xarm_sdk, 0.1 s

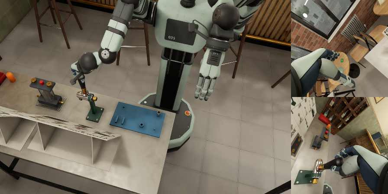R 464 -376 291, 0 0 -100, -53 -85 0, 22, tips 13 21 104, 20 55 105, 5 57 105, -8 36 46. L 552 113 552, 0 0 -100, -100 0 0, 81, tips 13 10 103, 18 -89 104, 3 -89 105, -11 -90 102. Base. Camera 1042 43 1126, -56 -12 -82, -27 96 4
right.set_servo_cartesian([464.4, -376.5, 291.2, -179.8, -0.1, -31.8])
right.set_gripper_position(233)
right.move_thumb(13.3, 21.3, 104.0)
right.move_index(20.2, 55.0, 105.1)
right.move_middle(4.8, 57.1, 105.5)
right.move_ring(-8.2, 36.0, 46.4)
left.set_servo_cartesian([551.9, 112.6, 551.6, 179.9, 0.1, -90.0])
left.set_gripper_position(850)
left.move_thumb(12.6, 10.3, 103.3)
left.move_index(17.8, -89.0, 104.3)
left.move_middle(3.4, -89.5, 105.3)
left.move_ring(-10.6, -90.1, 102.1)
base.move(0.0, 0.0, 0.0)

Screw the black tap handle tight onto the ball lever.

right.set_servo_cartesian([463.2, -376.0, 291.4, -180.1, 0.3, -59.3])
right.set_gripper_position(75)
right.move_thumb(12.6, 38.3, 99.0)
right.move_index(18.6, 46.9, 103.0)
right.move_middle(4.6, 45.2, 100.7)
right.move_ring(-8.2, 36.0, 46.3)
left.set_servo_cartesian([551.3, 113.1, 551.6, 179.8, 0.1, -90.0])
base.move(0.1, 0.0, 0.0)
